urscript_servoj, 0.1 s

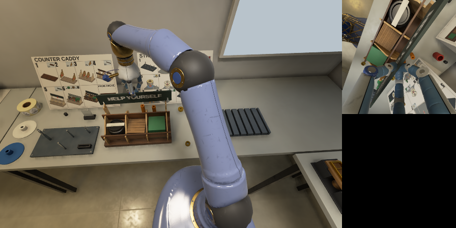R joints -17 40 25 65 -13 82 37, 522 288 241, -8 -1 -100, 100 5 -8, 1, tips 0 -13 146, 6 4 145, -5 4 146. Torso joints 486. Base. Camera 14 148 742, 60 -3 -80, -5 -100 0
servoj([-0.3049, 0.7012, 0.4329, 1.1273, -0.2355, 1.4296, 0.6409])
rq_move(252)
set_thumb([0.000, -0.013, 0.146])
set_index([0.006, 0.004, 0.145])
set_middle([-0.005, 0.004, 0.146])
set_torso([0.486])
set_base([0.000, 0.000, 0.0000])

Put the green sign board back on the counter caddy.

servoj([-0.3220, 0.7155, 0.4249, 1.1319, -0.2340, 1.3973, 0.6803])
rq_move(245)
set_thumb([0.000, 0.003, 0.138])
set_index([-0.012, -0.007, 0.133])
set_middle([0.012, -0.007, 0.133])
set_base([0.000, 0.000, 0.0004])
